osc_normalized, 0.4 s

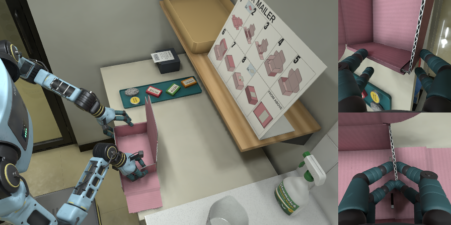R 461 -99 831, 56 -9 -82, -13 -99 2, 0, tips 19 -7 130, 19 7 130, -19 6 130, -19 -6 129. L 426 127 854, 56 -17 -81, -82 -2 -57, 84, tips 18 49 131, 19 -52 131, -19 -47 131, -19 46 131. Base. Camera 340 -638 1906, 24 58 -78, 95 -31 6

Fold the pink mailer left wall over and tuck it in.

[-0.002, -0.002, 0.001, 0.000, 0.000, 0.000, 1.00, 0.000, 0.007, -0.007, 0.000, 0.000, 0.000, 0.000, 0.000, 0.000, 0.000, 0.000, 0.000, 0.002, 0.004, -0.018, 0.002, -0.015, -0.001, -0.24, 0.001, -0.014, -0.002, 0.000, 0.030, -0.006, 0.000, 0.000, 0.000, 0.000, 0.000, 0.000, 0.000, 0.000, 0.000]
